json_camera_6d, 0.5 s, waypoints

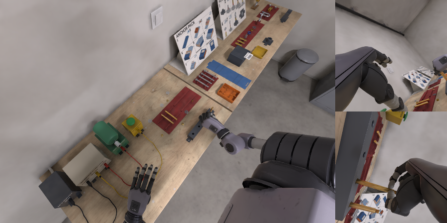R 224 9 844, 7 -73 67, -98 -17 -9, 0, tips 16 36 108, 22 55 109, 5 45 65, -12 42 57, -28 40 52. L -64 270 620, 28 -57 77, -13 77 62, 96, tips 15 12 123, 26 -105 124, 5 -106 125, -16 -106 122, -40 -102 103. Base. Head -52 63. Camera 1669, 0 -45 -89
{"right": {"position": [0.224, 0.009, 0.844], "rotation": [-0.182, 0.655, 0.733, -0.981, -0.174, -0.088], "gripper": 0.000, "thumb": [0.016, 0.036, 0.108], "index": [0.022, 0.055, 0.109], "middle": [0.005, 0.045, 0.065], "ring": [-0.012, 0.042, 0.057], "little": [-0.028, 0.040, 0.052]}, "left": {"position": [-0.064, 0.270, 0.620], "rotation": [0.950, 0.278, -0.142, -0.133, 0.771, 0.622], "gripper": 0.096, "thumb": [0.015, 0.012, 0.123], "index": [0.026, -0.105, 0.124], "middle": [0.005, -0.106, 0.125], "ring": [-0.016, -0.106, 0.122], "little": [-0.040, -0.102, 0.103]}, "base": [0.000, 0.000, 0.000], "head": [-0.900, 1.099]}

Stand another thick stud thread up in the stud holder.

{"right": {"position": [0.222, 0.018, 0.859], "rotation": [-0.172, 0.663, 0.728, -0.983, -0.164, -0.083], "gripper": 0.000, "thumb": [0.017, 0.040, 0.107], "index": [0.022, 0.050, 0.107], "middle": [0.005, 0.045, 0.065], "ring": [-0.012, 0.042, 0.057], "little": [-0.027, 0.040, 0.052]}, "left": {"position": [-0.064, 0.270, 0.619], "rotation": [0.950, 0.278, -0.142, -0.133, 0.771, 0.622], "gripper": 0.096, "thumb": [0.015, 0.012, 0.123], "index": [0.026, -0.105, 0.124], "middle": [0.005, -0.106, 0.125], "ring": [-0.016, -0.106, 0.122], "little": [-0.040, -0.102, 0.103]}, "base": [0.000, 0.000, 0.000], "head": [-0.900, 1.099]}
